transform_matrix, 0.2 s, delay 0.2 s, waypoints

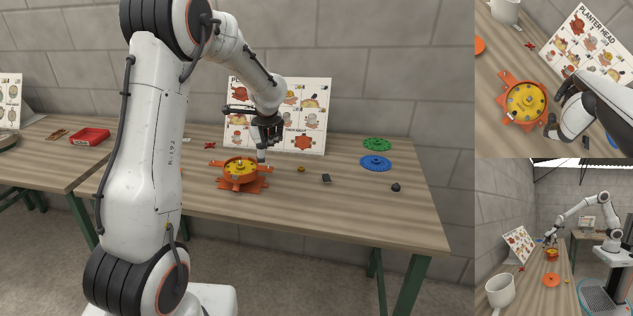R 661 -126 101, -11 0 -99, 99 9 -11, 19, tips 24 38 154, 24 95 157, 8 62 105, -14 57 93, -30 55 84. Base. Camera -199 -204 627, 84 15 -52, 13 -99 -7
matrix: -0.085 0.991 -0.107 0.661 0.996 0.086 0.004 -0.126 0.013 -0.107 -0.994 0.101; gripper: 0.019; thumb: 0.024 0.038 0.154; index: 0.024 0.095 0.157; middle: 0.008 0.062 0.105; ring: -0.014 0.057 0.093; little: -0.030 0.055 0.084
base: 0.000 0.000 0.000

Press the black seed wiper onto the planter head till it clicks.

matrix: 0.215 0.973 -0.085 0.665 0.977 -0.214 0.019 -0.170 0.000 -0.087 -0.996 0.097; thumb: 0.024 0.038 0.155; index: 0.024 0.095 0.156; middle: 0.009 0.061 0.105; ring: -0.014 0.057 0.094; little: -0.030 0.056 0.085
base: 0.000 -0.001 0.000
